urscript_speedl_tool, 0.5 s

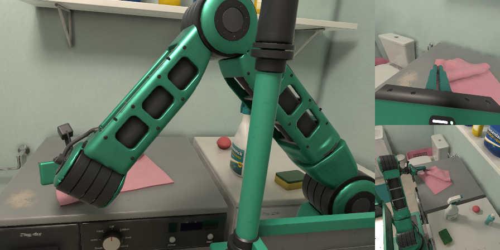R -310 337 686, -49 35 80, 85 0 52, 6. Camera 1266, 2 28 96, 100 -7 0

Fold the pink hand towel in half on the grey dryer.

speedl(in_tool([-0.008, -0.003, -0.005, 0.00, 0.02, 0.00]), a=5)
rq_move(240)
